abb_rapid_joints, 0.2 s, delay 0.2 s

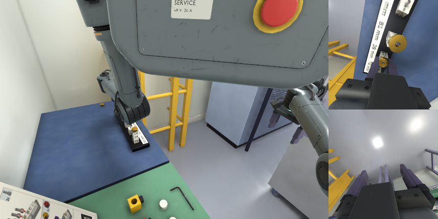R joints -20 8 5 125 32 -108 27, 300 -340 149, 0 0 -100, -87 -50 0, 94. L joints 7 -8 49 96 -66 -102 -111, 363 411 78, 0 0 -100, -78 63 0, 26. Torso joints 619. Base. Camera -324 13 538, 84 20 -50, 25 -97 3
T_ROB_R: MoveAbsJ [-19.6,8.5,5.1,124.9,32.2,-108.5,27.2], vmax, fine, tool0;
T_ROB_R: g_MoveTo 94.0;
T_ROB_L: MoveAbsJ [7.0,-8.3,49.0,96.4,-66.4,-101.8,-111.5], vmax, fine, tool0;
T_ROB_L: g_MoveTo 25.9;
Set_torso [619.4];
Set_base [0.0,0.0,0.0];

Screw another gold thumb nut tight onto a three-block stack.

T_ROB_R: MoveAbsJ [-19.6,8.4,5.1,124.8,32.2,-108.4,27.2], vmax, fine, tool0;
T_ROB_L: MoveAbsJ [7.4,-8.2,49.5,95.9,-68.3,-101.8,-135.6], vmax, fine, tool0;
T_ROB_L: g_MoveTo 0.0;
Set_base [0.1,0.2,0.0];
